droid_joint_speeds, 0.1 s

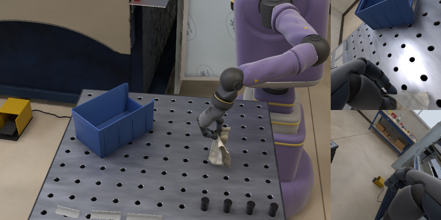R joints 115 4 -67 106 74 -115 95, 412 37 1144, 0 0 -100, 100 0 0, 83, tips 17 -11 104, 26 92 107, 7 92 107. L joints 90 116 -88 86 94 -64 -12, 243 732 916, -32 -2 -95, -89 -32 31, 0, tips 17 -25 105, 26 -38 106, 7 -38 106. Torso joints 276. Camera 217 1810 1815, 13 -79 -60, -98 -18 2

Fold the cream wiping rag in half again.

[0.00, 0.00, 0.00, 0.01, 0.00, 0.00, 0.00, 0.00, 0.000, 0.000, 0.000, 0.000, 0.000, 0.000, 0.000, 0.000, 0.000, -0.17, -0.53, 0.09, -0.35, -0.20, -0.16, 0.22, 1.00, 0.000, 0.000, 0.000, 0.000, 0.000, 0.000, 0.000, 0.000, 0.000, 0.000]
